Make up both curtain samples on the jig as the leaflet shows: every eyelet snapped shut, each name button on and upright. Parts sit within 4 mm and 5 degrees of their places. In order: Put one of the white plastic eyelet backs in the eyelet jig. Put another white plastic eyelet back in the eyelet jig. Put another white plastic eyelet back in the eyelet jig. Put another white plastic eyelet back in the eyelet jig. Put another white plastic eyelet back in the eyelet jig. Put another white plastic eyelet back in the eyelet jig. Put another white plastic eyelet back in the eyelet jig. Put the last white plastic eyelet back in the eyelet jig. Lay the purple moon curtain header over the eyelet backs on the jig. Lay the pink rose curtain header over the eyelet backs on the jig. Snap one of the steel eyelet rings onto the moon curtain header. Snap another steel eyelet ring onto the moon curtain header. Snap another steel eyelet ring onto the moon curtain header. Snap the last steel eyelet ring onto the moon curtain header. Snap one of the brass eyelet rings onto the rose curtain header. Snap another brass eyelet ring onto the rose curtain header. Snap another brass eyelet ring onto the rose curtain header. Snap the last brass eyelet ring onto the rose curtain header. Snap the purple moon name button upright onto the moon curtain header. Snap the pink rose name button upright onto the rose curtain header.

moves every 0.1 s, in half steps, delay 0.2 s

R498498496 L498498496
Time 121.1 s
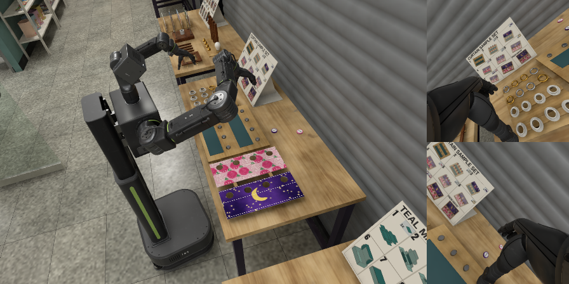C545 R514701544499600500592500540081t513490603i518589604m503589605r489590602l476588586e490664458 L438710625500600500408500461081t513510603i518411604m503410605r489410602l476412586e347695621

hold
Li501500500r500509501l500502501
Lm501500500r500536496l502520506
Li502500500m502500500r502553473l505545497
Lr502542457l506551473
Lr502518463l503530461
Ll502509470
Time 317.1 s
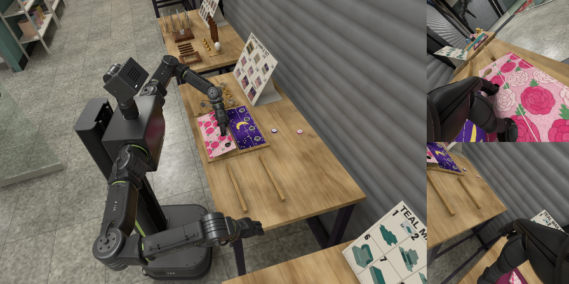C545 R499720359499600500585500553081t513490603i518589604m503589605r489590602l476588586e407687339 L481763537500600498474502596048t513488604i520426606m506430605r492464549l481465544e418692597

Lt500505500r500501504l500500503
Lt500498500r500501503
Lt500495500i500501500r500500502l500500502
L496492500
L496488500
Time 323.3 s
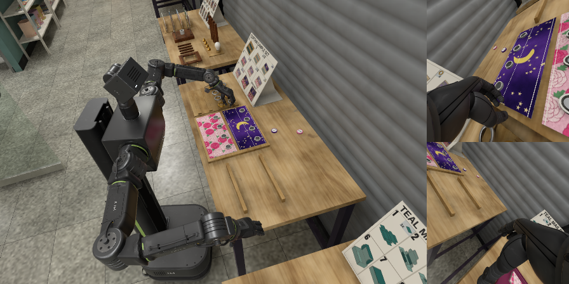C545 R499720359499600500585500553081t513490603i518589604m503589605r489590602l476588586e407687339 L494759588502600498405502531017t513475604i520446605m505446605r492466556l482467551e400695598

L517500572502460499500
L517502561502466499500
L510514542502478499500
L505524524500488500500
L500522509
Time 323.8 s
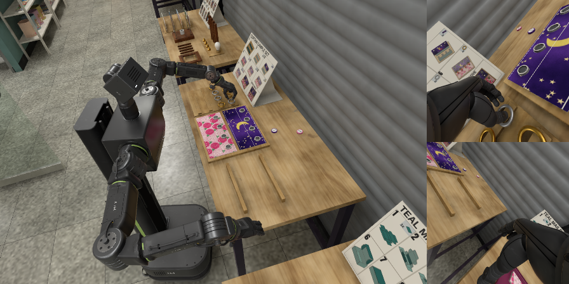C545 R499720359499600500585500553081t513490603i518589604m503589605r489590602l476588586e407687339 L497759603502600499400502503017t513475604i520446605m505446605r492466556l482467551e402694598

Le504506500
hold
hold
hold
hold
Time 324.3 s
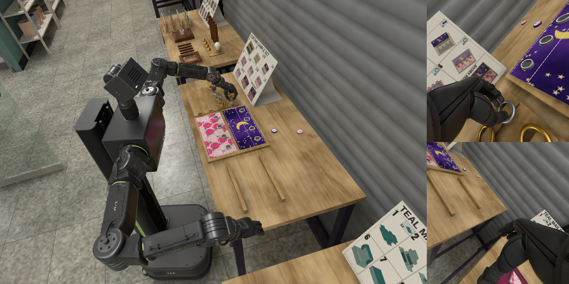C545 R499720359500600500585500553081t513490603i518589604m503589605r489590602l476588586e407688339 L498762605502600499400502500017t513475604i520446605m505446605r492466556l482467551e404695598

L501502502t500506500i500494500m500494500
L502504504t500511500i500488500m500488500
L500508504t500516500i500484500m500484500
L499510503t500514500i500487500m500487500
L498514501
L497516499t500504500
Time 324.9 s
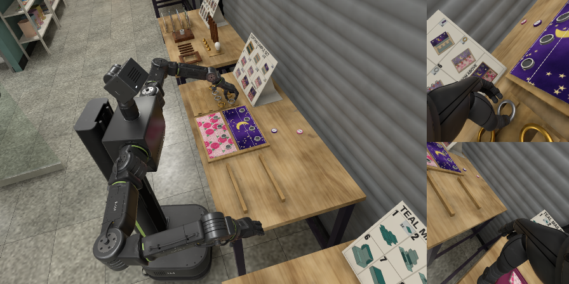C545 R499720359499600500585500553081t513490603i518589604m503589605r489590602l476588586e408688339 L498763605502600499400502500043t513488605i520432605m505432606r492466556l482467551e405695598

L497516499
L497516499
L497514499
L497510499
hold
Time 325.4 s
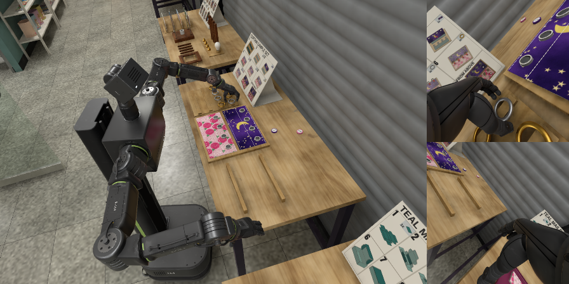C545 R499720359499600500585500553081t513490603i518589604m503589605r489590602l476588586e407688339 L498767605502600499400502500054t513494605i520428605m505428605r492466556l482467551e406695598

L497502499
hold
hold
L500500500
hold
hold
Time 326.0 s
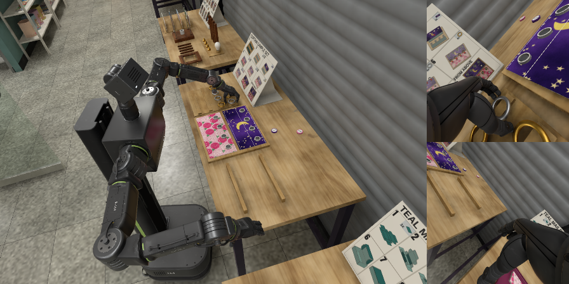C545 R499720359499600500585500553081t513490603i518589604m503589605r489590602l476588586e407688339 L498768605502600499400502500054t513494605i520428605m505428605r492466556l482467551e406695598

hold
Lt500495500i500506500m500505500
hold
Lt500495500i500505500m500505500
Lt500498500i500501500m500501500l500500499
Lt500497500i500501500m500502500r500500498l500500498
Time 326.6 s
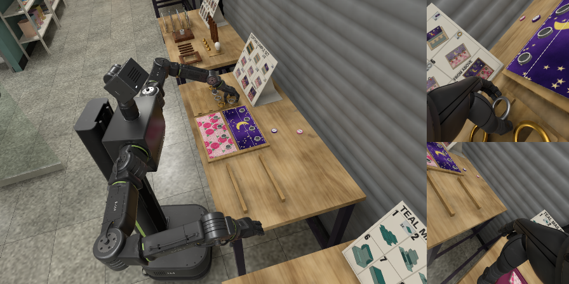C545 R499720359499600500585500553081t513490603i518589604m503589605r489590602l476588586e407688339 L498768605502600499400502500047t513491605i520432605m505431605r492466556l482467551e406695598

Lt499500500m500501500r500500499l500500499
Lt500497500i500502500m500502500
Lr500500499l500500499
hold
Li499502500m500502499r500499498
hold
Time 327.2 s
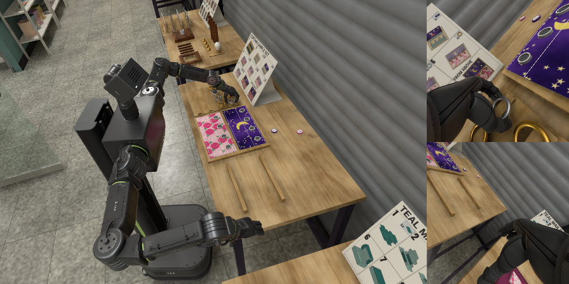C545 R499720359499600500585500553081t513490603i518589604m503589605r489590602l476588586e407688339 L498768605502600499400502500042t513489605i520434605m505434606r492466554l482467549e406695598

Lt500497500l500500499
Li500501500
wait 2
L497496499
L497492499
L499488498
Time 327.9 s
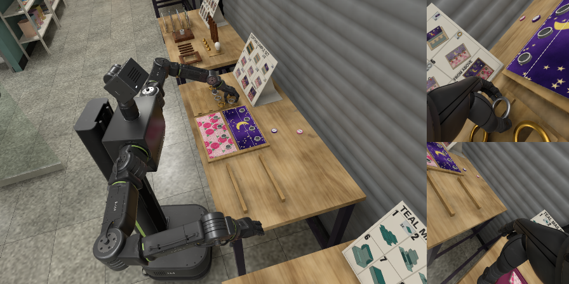C545 R499720359499600500585500553081t513490603i518589604m503589605r489590602l476588586e407688339 L498768605502600499400502500042t513489605i520435605m505434605r492465553l482467547e406695598

L499486498
L500486500
hold
L497494499
hold
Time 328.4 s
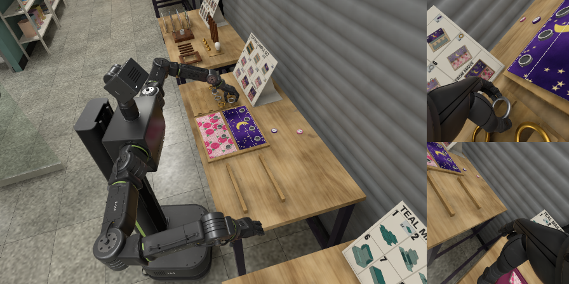C545 R499720359499600500585500553081t513490603i518589604m503589605r489590602l476588586e407688339 L498766605502600499400502500042t513489605i520435605m505434605r492465553l482467547e406694598

L497498499
hold
hold
L497484499
L499470494
L508466471500502500500
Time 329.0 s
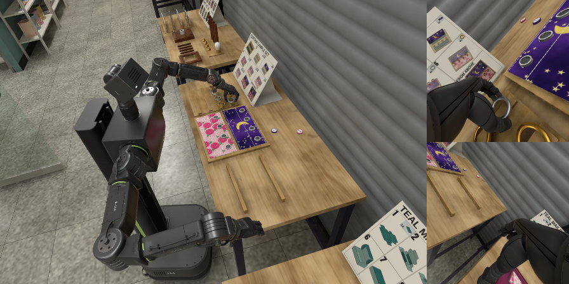C545 R499720359499600500585500553081t513490603i518589604m503589605r489590602l476588586e407688339 L498766605502600499400502500042t513489605i520435605m505434605r492465553l482467547e405694598

L517472445500504500500
L528484417500508500500
L533492399500510500500
L536496391500512500500
L536496388500512500500
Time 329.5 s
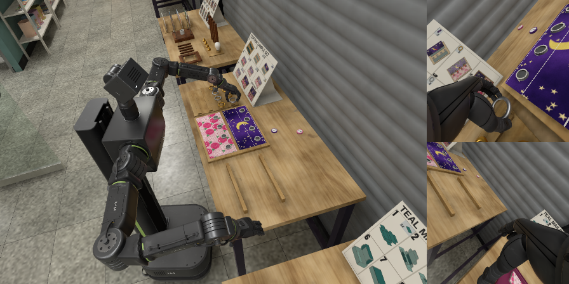C545 R499720359499600500585500553081t513490603i518589604m503589605r489590602l476588586e408688339 L501761596502600499400502502042t513489605i520435605m505434605r492465553l482467547e406694598

L536498387499512498500
L537500386499510498500
L536502384499510498500e573486489
L536500384500512500500
L536498384500512500500e582482482
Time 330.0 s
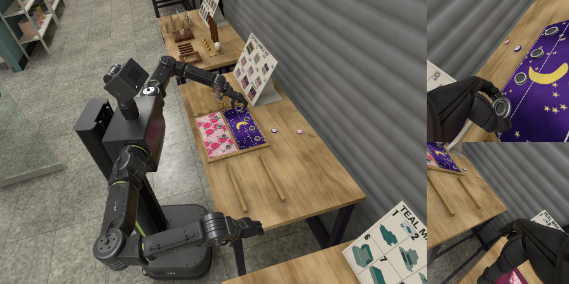C545 R499720359499600500585500553081t513490603i518589604m503589605r489590602l476588586e407688339 L509760574502600499401502510042t513489605i520435605m505434605r492465553l482467547e416693598

Re500504500 L536498387500512500500
L536496387499512498500e587488473
Re503508501 L536496387499512498500
L535496385499512498500e591482459
Re503506501 L533500386500510500500
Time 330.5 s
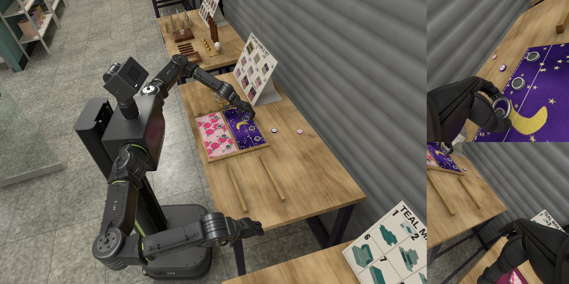C545 R499720359499600500585500553081t513490603i518589604m503589605r489590602l476588586e407687339 L518760548502600499402502519042t513489605i520435605m505434605r492465553l482467547e436690593

L533498386498510501500e591488449
Re503508501 L532500388498510501500
L531496400499510498500e578492446
L527500415499508498500
L519506439499506498500
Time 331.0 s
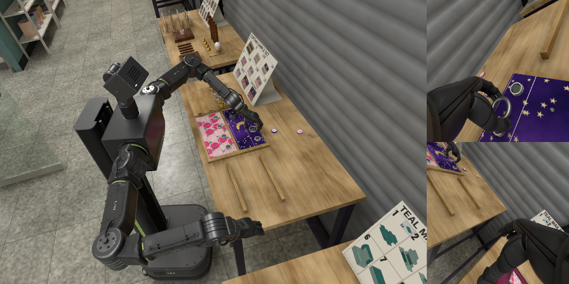C545 R499720359499600500585500553081t513490603i518589604m503589605r489590602l476588586e407687339 L524760527501600499403502525042t513489605i520435605m505434605r492465553l482467547e450689585

L511516463
L503520483
L499516494
hold
L498504501
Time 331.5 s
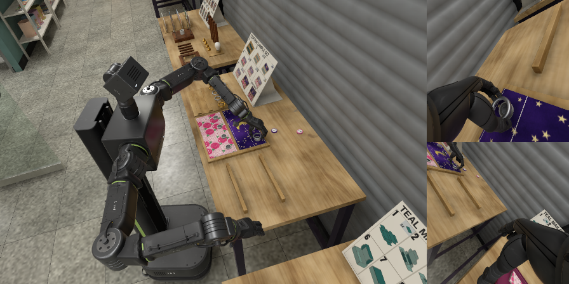C545 R499720359499600500585500553081t513490603i518589604m503589605r489590602l476588586e407687339 L527763517502600499404502528042t513489605i520435605m505434605r492465553l482467547e459690577

hold
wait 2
L498502501
L497504499
L497504499
L498504501
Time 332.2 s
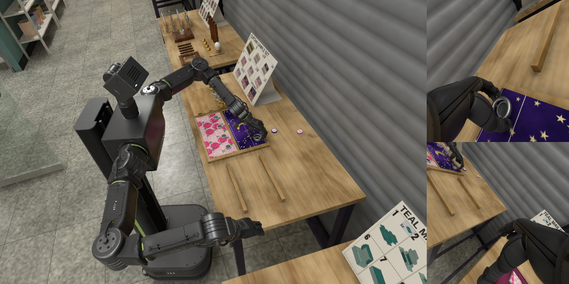C545 R499720359499600500585500553081t513490603i518589604m503589605r489590602l476588586e407687339 L527764516502600499404502528042t513489605i520435605m505434605r492465553l482467547e459691577

hold
hold
Lm500501500
Lt500499500
Lt500501500i500499500m500499500
Lt500502500i500498500
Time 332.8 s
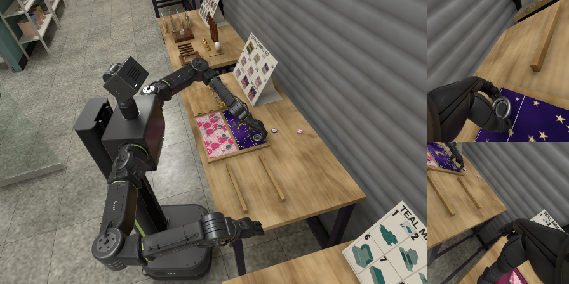C545 R499720359499600500585500553081t513490603i518589604m503589605r489590602l476588586e407687339 L527764516502600499404502528042t513489605i520435605m505434605r492465553l482467547e460691577

Lt500503500i500498500m500498500
Lt500504500i500497500m500497500
Lt500505500i500496500m500496500
Lt500506500i500497500
hold
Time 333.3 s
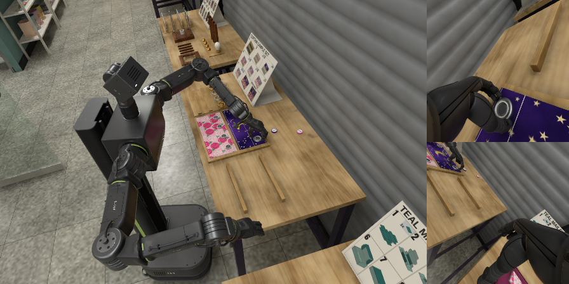C545 R499720359499600500585500553081t513490603i518589604m503589605r489590602l476588586e407687339 L528765516502600499404502528047t513490605i520432605m505431605r492465553l482467547e460691577

Lt500505500
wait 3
L498496501
L498492501
L499488503
L499486503t500498500i500499500r500500501l500500501
Lt500497500r500500502
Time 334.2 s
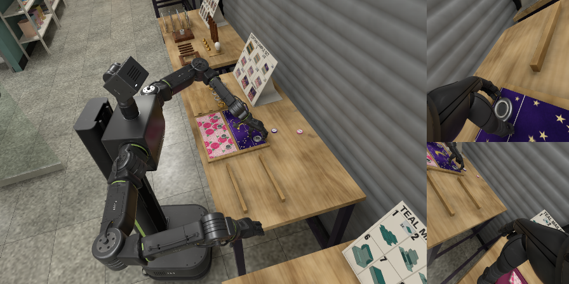C545 R499720359499600500585500553081t513490603i518589604m503589605r489590602l476588586e407687339 L527764516502600499404502528055t513496605i520429605m505429605r492465553l482467547e460691577

Lt500497500l500500501
Ll500500501
Lr500501501
Ll501500501
hold
Lt500495500i500506500m500505500
Lt500490500i500511500m500511500
Lt500489500i500510500
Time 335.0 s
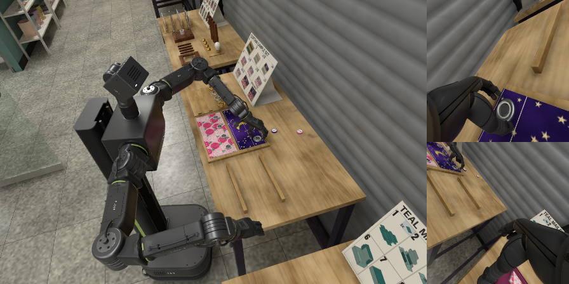C545 R499720359499600500585500553081t513490603i518589604m503589605r489590602l476588586e407687339 L528763517502600499404502528052t513493605i520429605m505429605r492466555l482467549e459690577

Lt500496500i500505500m500505500
Lt500496500i500502500m500502500
Lt500496499i500503500m500502500
Lt501485496i499508498m500508498r500500498l500500499
Lt500499500i500499500m500500501r500500501l500500501
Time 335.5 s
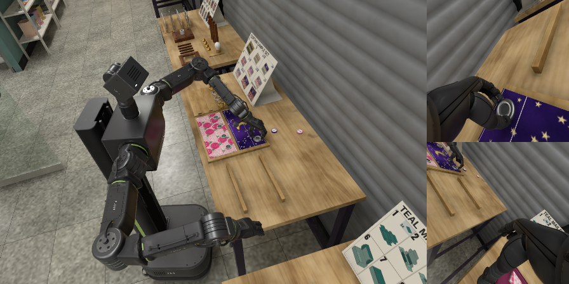C545 R499720359499600500585500553081t513490603i518589604m503589605r489590602l476588586e407687339 L528763517502600499404502528029t513482605i520440605m505440605r492466555l483467549e459690577

L498500501i500497501m500498501r500500501
hold
L497502499i500499500
hold
hold
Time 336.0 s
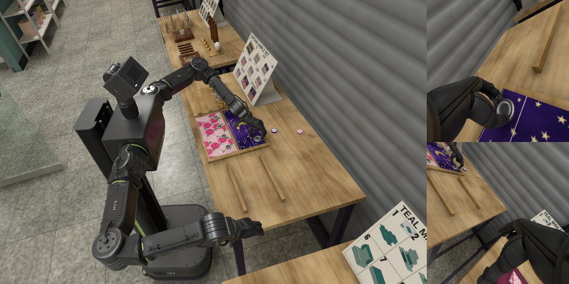C545 R499720359499600500585500553081t513490603i518589604m503589605r489590602l476588586e407687339 L528763516502600499404502528028t513480605i520440606m505441606r492466556l482467550e459690577

hold
L498502501
L498504501t500501500
L498508501
L498510501
L499514503
L499518503
hold
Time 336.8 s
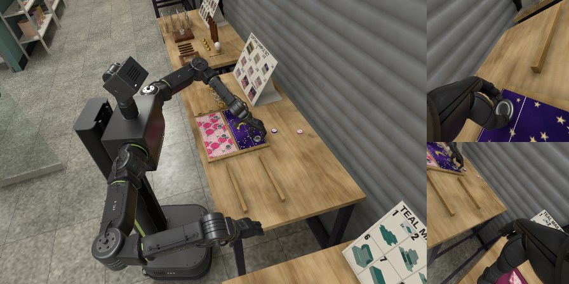C545 R498720359500600500585500553081t513490603i518589604m503589605r489590602l476588586e407687339 L527763516502600499404502528028t512481604i520440605m505441605r492466556l482467550e460691577

L497520504m500499500
hold
hold
Lt502501501
hold
hold
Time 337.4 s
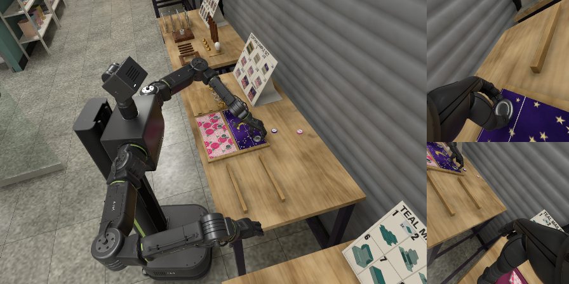C545 R498720358500600501585500553081t513490603i518589604m503589605r489590602l476588586e407687339 L527763516502600499404502528029t511481604i520440605m505440605r492466556l482467550e460691577

L499512503t503501501
L499506503
L499500503
L499496503
L497496504t503501501
Lt503500501
hold
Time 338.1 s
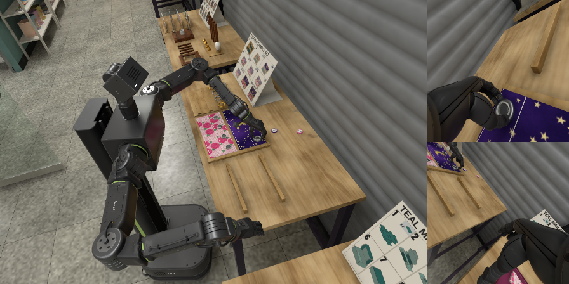C545 R499720359499600500585500553081t513490603i518589604m503589605r489590602l476588586e407687339 L528763516501600499404502528029t512482605i520440605m505440605r492466556l482467550e460691577

Lt501500500
L498498501t499500499
Lt498500499
Lt498504499i500496500m500496500
Lt499510500i500490500m500490500
Lt499511500i500489500m500489500
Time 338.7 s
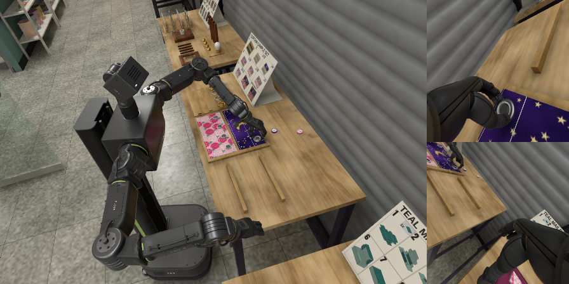C545 R499720359499600500585500553081t513490603i518589604m503589605r489590602l476588586e407687339 L527763516502600499404502528030t514482605i520440605m505440605r492466556l482467550e459691577

hold
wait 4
L498500501
L498502501
L499506503
L499510503
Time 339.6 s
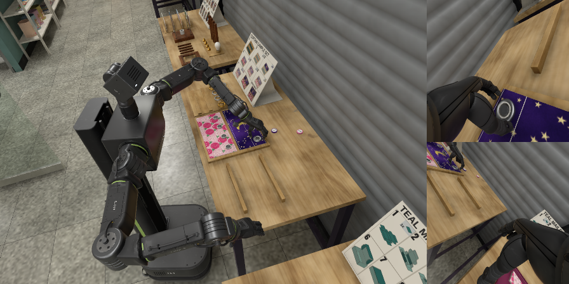C545 R499720359499600500585500553081t513490603i518589604m503589605r489590602l476588586e407687339 L527763516502600499404502528053t512493605i520428605m505428605r492466556l482467550e459691578

L499512503
L498510501
L498508501
hold
hold
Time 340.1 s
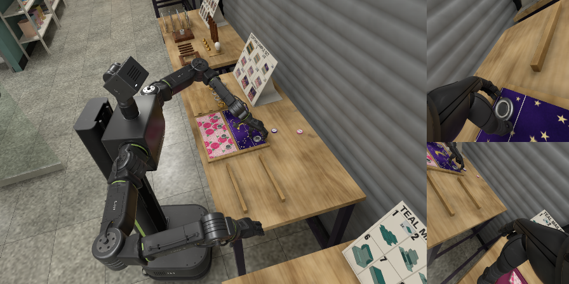C545 R499720359499600500585500553081t513490603i518589604m503589605r489590602l476588586e407687339 L528765516502600499404502528053t512493604i520428605m505428605r492466556l482467550e459692577

hold
Lt501497500i500503500m500503500
Lt501494500i500505500m500505500
Li500505500m500505500
Li500504500m500505500
hold
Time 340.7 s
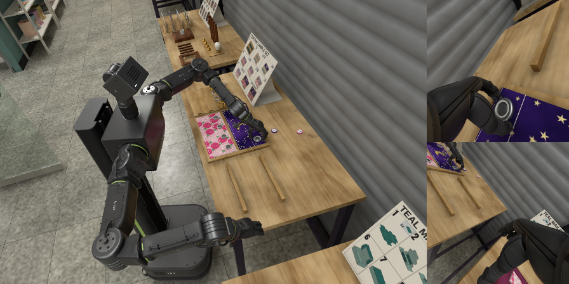C545 R499720359500600500585500553081t513490603i518589604m503589605r489590602l476588586e407687339 L528765516502600499404502528050t512493604i520431605m505431605r492466556l482467550e460692577

hold
Lt501497500
Lt501492500i500503500m500503499r500500498l500500498
Lt501491500i500504500m500504499r500500497
Lm500504499l500500498
Lt501491499i500504499m500505499r500500498l500500498
Li500504499r500500498
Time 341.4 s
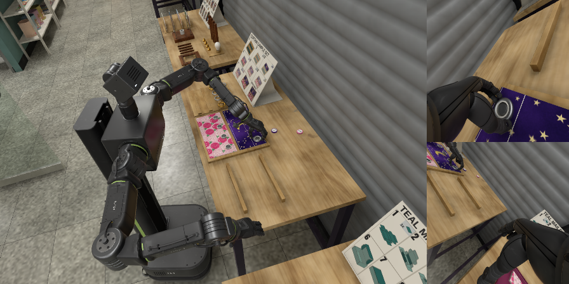C545 R499720359499600500585500553081t513490603i518589604m503589605r489590602l476588586e407687339 L528765516502600499404502528041t512490605i520436606m505436605r492466553l482467548e460692577

Lr500500498l500500498
Lr500500498
Li499504500r500500498l500499498
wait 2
L498500501r500499499l500499499
L498498501
L498496501
L498494501t500493500r500499499
Lt500495500i500502500m500503500r500499500l500501500
Ll500501501
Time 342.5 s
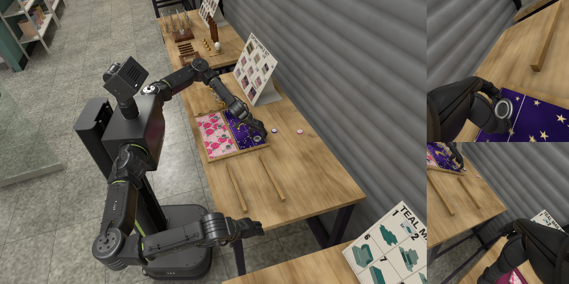C545 R499720359499600500585500553081t513490603i518589604m503589605r489590602l476588586e407687339 L528765516502600499404502528040t513489604i520437606m505436605r492466549l482465544e459692577

Lr500500502
hold
Ll501500501
Lt500496500m500502499
L496490502t500498500i500501500m500501500
L495476503t500499500i500499500m500500501l499500499
L487468520t500501500m500499500
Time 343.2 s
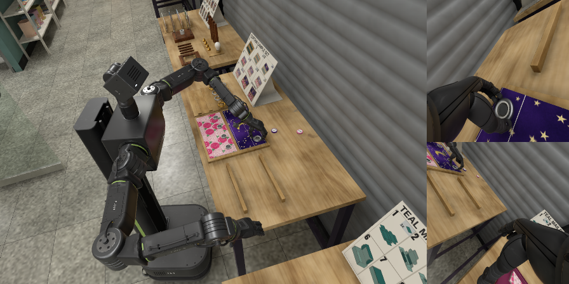C545 R499720359499600500585500553081t513490603i518589604m503589605r489590602l476588586e407687339 L528764516502600499404502528041t513490604i520437606m505436605r492465550l482466546e459691577

L475474548500498500500t500506500i500492500m500493500r500500501l500500501e462482532
Re503500501 L460484578500494500500t500507500i500491500m500491499r500500502l501501503
L448492599500492500500t500504500r500500503e419492558
Re503506501 L442498609500490500500t500501500r500500502l500501503
L442496613500490500500r500500502
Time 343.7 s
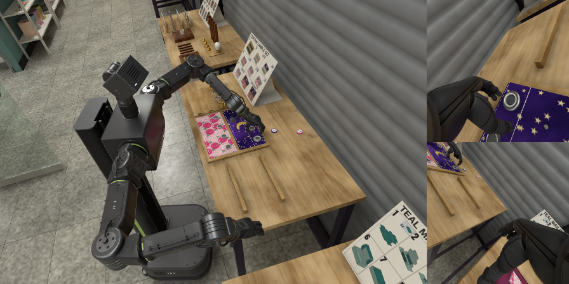C545 R499720359499600501585500553081t513490603i518589604m503589605r489590602l476588586e407686339 L522760526502600499404503526054t513495605i520428606m505428605r492465552l482467547e450689585

L439500615501490502500
L438498618501490502500r500501502l500500501
L436498619501490502500
L439498620500490500500
L439498620500490500500
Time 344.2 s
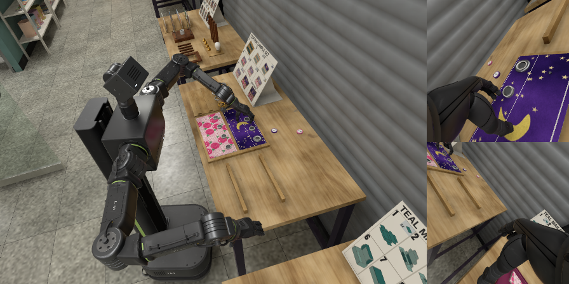C545 R499720359499600501585500553081t513490603i518589604m503589605r489590602l476588586e407687339 L511759550502600499402502519055t513494605i520427606m505427605r492466555l482467550e428691595

L439498621500490500500
L439498620500490500500e396514507
L437500620501490502500
L438500618501490502500
L438500618501490502500e419512493
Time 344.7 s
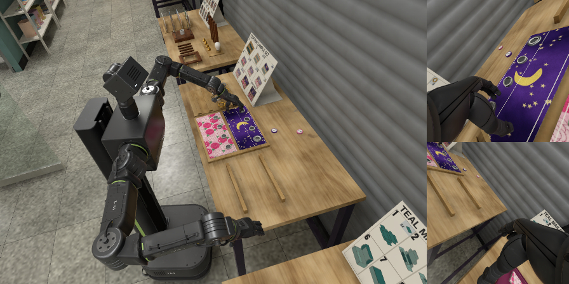C545 R499720359499600500585500553081t513490603i518589604m503589605r489590602l476588586e407687339 L500759572503600499401503513055t513494605i520427606m505427605r492466556l482467550e410692598

Re500494500 L438500618500490500500
L438498618500488500500e432512489
Re500494500 L437498620500488500500
L437498620500490500500e449516487
L442500613502490499500
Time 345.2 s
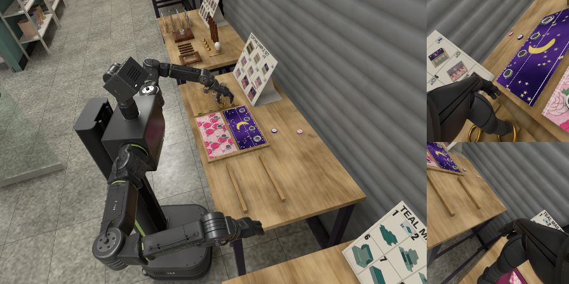C545 R499720359499600500585500553081t513490603i518589604m503589605r489590602l476588586e407687339 L487759596502600499400502506055t513494605i520427606m505427605r492466556l482467550e393694597

L448506597502492499500
L461514570
L476524541501496502500
L489532519
L496532506
